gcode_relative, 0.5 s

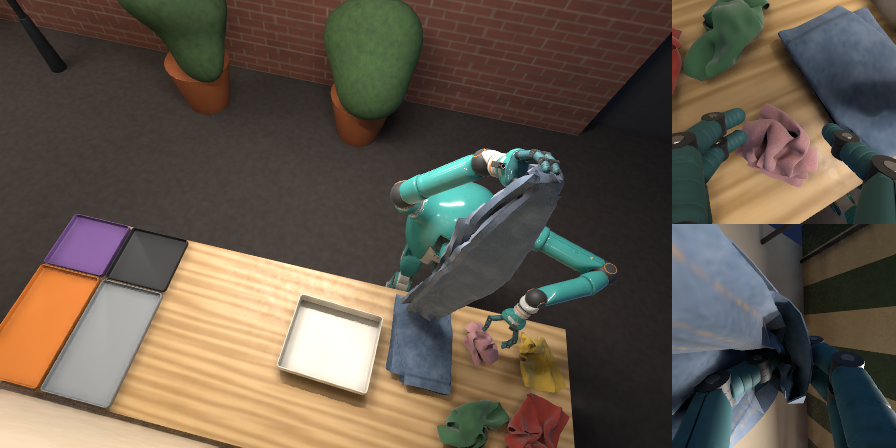R 360 -65 1897, 65 26 71, -74 0 67, 1, tips 0 -8 143, 12 9 148, -12 10 149. L 425 219 998, 49 -29 -82, -50 -87 0, 73, tips 0 46 145, 12 -44 147, -12 -44 146. Base. Camera 904 -411 2483, -48 -7 -87, -23 97 5

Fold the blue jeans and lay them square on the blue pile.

T1 G91 G1 X-0.9 Y-0.1 Z0.4 A0.0 B0.0 C0.0 S0.0
T2 G91 G1 X0.0 Y0.0 Z0.0 A0.0 B0.0 C0.0 S73.1
